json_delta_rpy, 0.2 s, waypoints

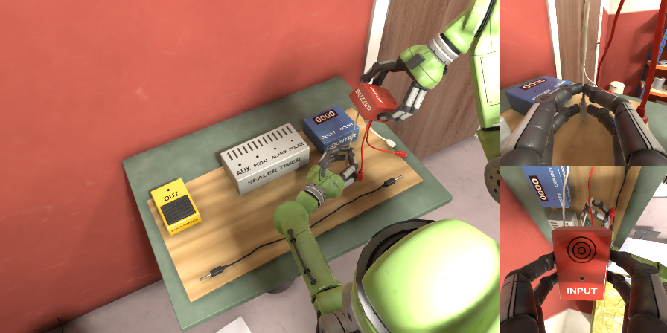R 504 -135 285, 23 62 -74, -97 9 -23, 63, tips 18 -41 146, 18 38 146, -18 37 146, -18 -42 146. L 531 -100 88, 39 -91 -9, -92 -40 0, 0, tips 17 3 147, 18 -7 147, -18 -12 145, -18 12 145. Base. Camera 25 379 956, 56 -23 -80, -47 -88 -8

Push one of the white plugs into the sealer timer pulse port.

{"right": {"position": {"x": -0.7, "y": -0.6, "z": 3.6}, "rotation": {"roll": 0.2, "pitch": -0.3, "yaw": 0.0}, "grip": 0.38, "thumb": {"thumb_x": 0.5, "thumb_y": 30.4, "thumb_z": -7.8}, "index": {"index_x": 1.0, "index_y": -44.0, "index_z": -16.0}, "middle": {"middle_x": 1.0, "middle_y": -43.0, "middle_z": -16.0}, "ring": {"ring_x": 2.0, "ring_y": 42.9, "ring_z": -13.1}}, "left": {"position": {"x": -1.4, "y": 0.2, "z": -1.8}, "rotation": {"roll": 0.1, "pitch": 0.2, "yaw": 0.0}, "thumb": {"thumb_x": 0.9, "thumb_y": -28.8, "thumb_z": -19.5}, "index": {"index_x": 0.0, "index_y": 41.4, "index_z": -29.8}, "middle": {"middle_x": 0.0, "middle_y": 36.2, "middle_z": -23.2}, "ring": {"ring_x": 0.0, "ring_y": -35.5, "ring_z": -22.2}}, "base": {"forward": 0.1, "left": 0.0, "turn_left": 0.0}}
